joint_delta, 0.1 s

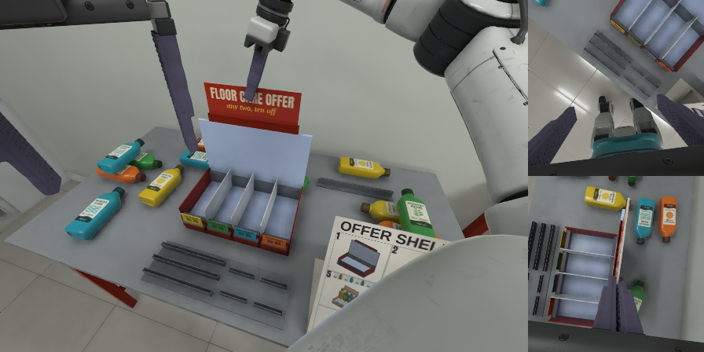R joints 115 38 -100 58 111 -88 -22, 620 -277 383, 22 21 -95, 69 -73 0, 2. L joints 126 10 -84 83 124 -105 79, 372 -1 454, 0 0 -100, 0 -100 0, 128. Torso joints 399. Base. Head -30 43. Camera 142 -42 593, 63 -37 -68, -50 -87 0

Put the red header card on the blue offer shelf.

R494506500511496508503498 B500500500 E500500
